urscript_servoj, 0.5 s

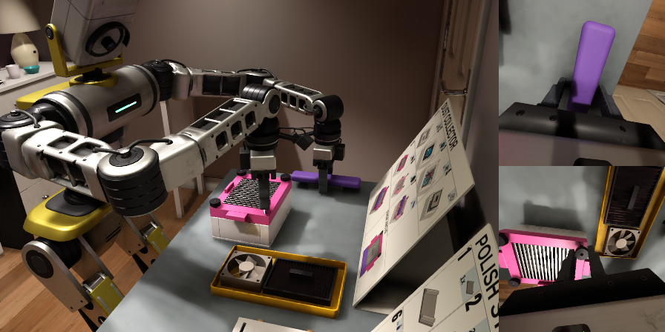R joints 88 17 -80 91 -92 99 -127, 439 -24 916, 0 0 -100, 36 -93 0, 23. L joints 74 46 -77 84 -101 90 -143, 505 268 815, 0 0 -100, -1 100 0, 58. Torso joints 334. Base. Camera 710 -734 1351, -35 83 -43, 93 36 -6
servoj([1.5336, 0.2966, -1.4021, 1.5876, -1.6024, 1.7341, -2.2230]) # right
rq_move(202) # right
servoj([1.2887, 0.8061, -1.3520, 1.4630, -1.7632, 1.5656, -2.4973]) # left
rq_move(120) # left
set_torso([0.334])
set_base([0.000, 0.000, 0.0000])

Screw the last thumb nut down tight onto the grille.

servoj([1.5296, 0.2989, -1.4045, 1.5941, -1.6053, 1.7309, -2.2108]) # right
rq_move(214) # right
set_base([0.000, 0.000, 0.0001])
